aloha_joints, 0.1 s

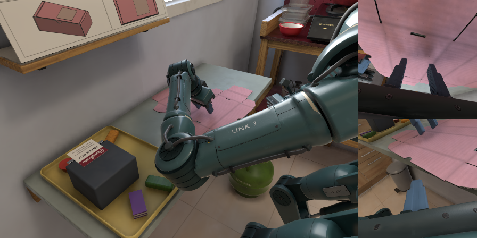R joints -6 55 -47 127 -165 9 14, 319 -73 -17, 54 77 -34, 82 -57 0, 0. L joints 52 33 -60 97 81 -72 140, 464 41 32, 0 -57 -82, 100 0 0, 40. Torso joints 326. Base. Camera 68 621 475, 54 -61 -58, -76 -65 -2
[0.904, 0.581, -1.039, 1.687, 1.417, -1.252, 2.452, 0.37, -0.108, 0.956, -0.822, 2.213, -2.879, 0.161, 0.253, 0.00, 0.326, 0.000, 0.000, 0.000]

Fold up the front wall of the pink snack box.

[0.901, 0.581, -1.040, 1.684, 1.415, -1.249, 2.449, 0.37, -0.108, 0.956, -0.822, 2.213, -2.879, 0.162, 0.253, 0.00, 0.326, 0.000, 0.000, 0.000]
